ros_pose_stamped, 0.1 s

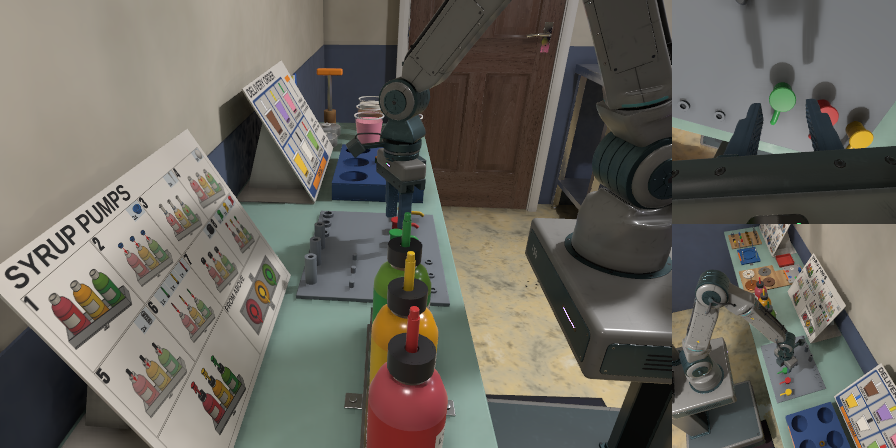R 437 -53 867, 0 0 -100, 42 -91 0, 41. Camera 471 778 1265, 9 -89 -45, -100 -10 0
pose: {position: {x: 0.4367, y: -0.0531, z: 0.8674}, orientation: {x: 0.977, y: 0.213, z: 0.001, w: 0.002}}
gripper: {position: 0.0415}

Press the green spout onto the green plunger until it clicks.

pose: {position: {x: 0.4364, y: -0.0527, z: 0.8607}, orientation: {x: 0.974, y: 0.226, z: 0.003, w: 0.004}}
